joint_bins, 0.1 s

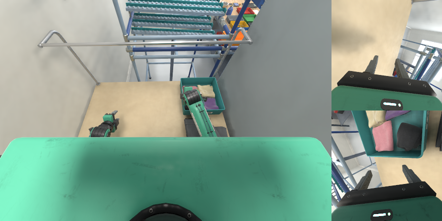R joints 6 5 -22 112 -7 -78 112, 574 -133 197, 63 1 -78, -78 -1 -63, 90. L joints -29 18 3 121 7 -41 -77, 440 339 143, 79 2 -61, 61 1 79, 50. Torso joints 860. Base. Head 0 62. Camera 117 1 832, 47 0 -88, 0 -100 0

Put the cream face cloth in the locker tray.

124 123 121 130 116 130 133 209 128 128 128 128 128 128 128 117 128 128 128 128 128 128
